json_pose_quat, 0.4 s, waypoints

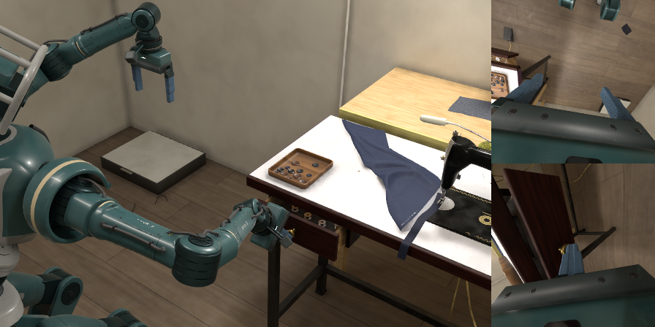R 502 -467 33, 66 -8 -74, -75 0 -66, 0. L 479 -39 344, 0 0 -100, 0 100 0, 110. Camera -511 -1137 1045, 66 52 -54, 61 -79 -1
{"right": {"position": [0.502, -0.467, 0.033], "rotation": [0.223, -0.651, 0.670, -0.279], "gripper": 0.000}, "left": {"position": [0.479, -0.039, 0.344], "rotation": [0.000, -0.001, 1.000, 0.000], "gripper": 0.110}}

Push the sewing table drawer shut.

{"right": {"position": [0.554, -0.468, 0.034], "rotation": [0.225, -0.649, 0.670, -0.282]}, "left": {"position": [0.479, -0.040, 0.344]}}
